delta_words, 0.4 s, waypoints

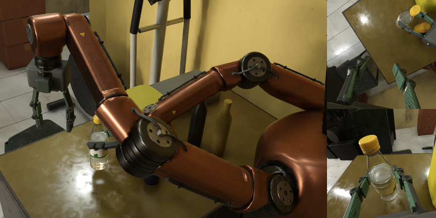R -145 869 1006, -78 47 41, 46 1 89, 61. L -240 662 825, 0 100 0, 100 0 -9, 70. Camera 989, 5 58 81, 100 -9 0

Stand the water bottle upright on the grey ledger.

R down 1 tipaway 0 close 8 L left 2 down 1 near 4 tipaway 0
